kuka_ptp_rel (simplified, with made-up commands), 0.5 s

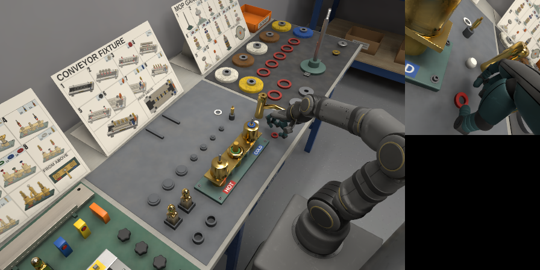R joints 15 -22 -29 137 7 27 -28, 320 -207 22, 0 0 -100, 92 -39 0, 22, tips 14 15 91, 14 63 92, 5 37 62. Torso joints 353. Base. Camera 85 541 779, 41 -56 -72, -81 -59 -1

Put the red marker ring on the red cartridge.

PTP_REL {A1 -2.31, A2 1.86, A3 -2.82, A4 2.08, A5 2.15, A6 -3.98, A7 -2.76}
GRIP(22.1)
